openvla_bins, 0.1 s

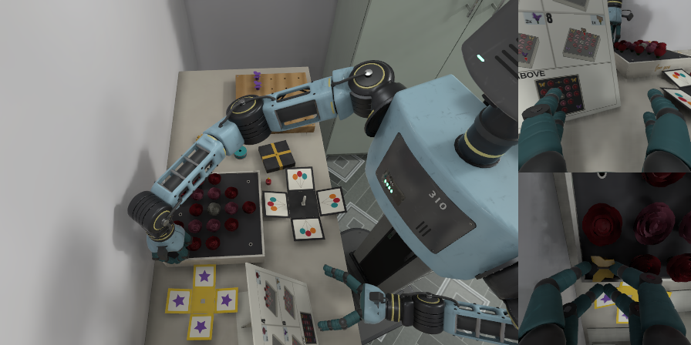R -216 209 826, 2 59 81, 100 -5 1, 21, tips 19 -25 130, 19 12 131, -19 5 131, -19 -9 131. L 166 307 782, -94 -2 33, 20 -83 52, 112, tips 19 66 131, 19 -66 131, -19 -66 131, -19 66 131. Base. Camera 1642, -1 -53 -85

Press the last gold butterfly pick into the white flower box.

129 127 127 128 128 128 47 128 128 128 128 128 128 128 128 128 128 128 128 128 128 128 128 128 128 255 128 128 128 128 128 128 128 128 128 128 128 128 128 128 128
